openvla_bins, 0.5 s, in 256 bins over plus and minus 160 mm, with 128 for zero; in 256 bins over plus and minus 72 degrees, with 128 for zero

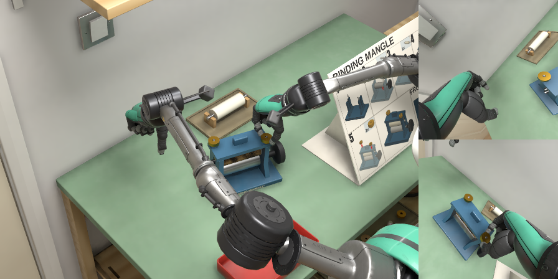R 136 -9 1454, 0 71 70, -68 -51 52, 13, tips 16 27 124, 16 65 126, 7 44 66, -10 42 59, -22 41 53. L -120 0 1362, 0 71 70, 43 63 -64, 32, tips 15 -15 124, 15 -79 125, 6 -44 74, -10 -40 66, -22 -39 60. Base. Camera 1967, 1 -71 -70

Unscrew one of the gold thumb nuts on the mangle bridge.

128 128 128 128 88 89 0 128 133 127 129 124 126 128 129 127 128 129 126 128 129 126 128 128 128 128 128 128 85 128 128 128 128 128 128 128 128 128 128 128 128 128 128 128 128 128 128
